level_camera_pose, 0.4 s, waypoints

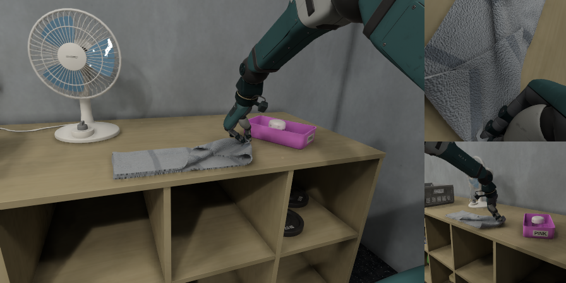R 119 278 810, 50 81 32, -87 45 22, 0, tips 12 39 125, 22 48 125, 1 52 126. Camera 993, 1 34 94, 100 -4 0
R530569452550581532413545522000t500500500i500500500m500500500

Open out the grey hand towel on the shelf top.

R531570453550581531414545523000t507535483i496479489m504488494
